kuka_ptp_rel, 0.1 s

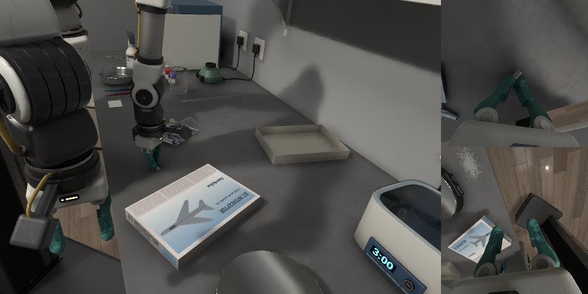R joints -14 35 -14 116 16 32 34, 429 -171 926, 0 0 -100, -71 -71 0, 39. L joints 1 57 2 130 20 -8 -19, 305 172 777, 1 1 -100, 0 -100 -1, 0. Torso joints 716. Camera 660 -346 1215, -28 80 -53, 93 37 7

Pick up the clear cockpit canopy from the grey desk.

L: PTP_REL {A1 -0.56, A2 0.06, A3 0.60, A4 0.40, A5 1.92, A6 -0.53, A7 1.78}
